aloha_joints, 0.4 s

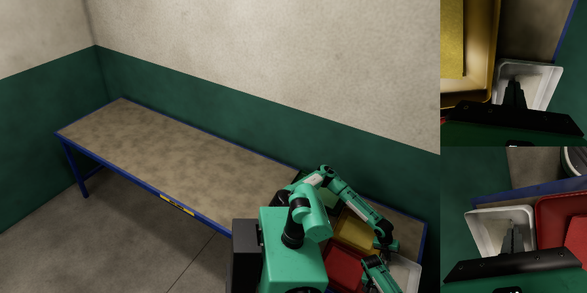R joints 80 10 -105 101 58 -91 41, 531 11 37, 35 -23 -91, -75 51 -42, 2. L joints 73 46 -92 97 66 -55 -67, 658 202 37, 35 -23 -91, 75 -51 42, 3. Torso joints 637. Base. Camera -210 -654 1470, 0 78 -63, 100 0 0
[1.272, 0.807, -1.598, 1.701, 1.157, -0.954, -1.168, 0.02, 1.403, 0.170, -1.838, 1.763, 1.006, -1.592, 0.710, 0.02, 0.637, 0.000, 0.000, 0.000]

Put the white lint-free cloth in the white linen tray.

[1.258, 0.799, -1.604, 1.692, 1.147, -0.951, -1.165, 0.00, 1.387, 0.164, -1.845, 1.748, 1.001, -1.585, 0.708, 0.00, 0.637, 0.000, 0.000, -0.001]
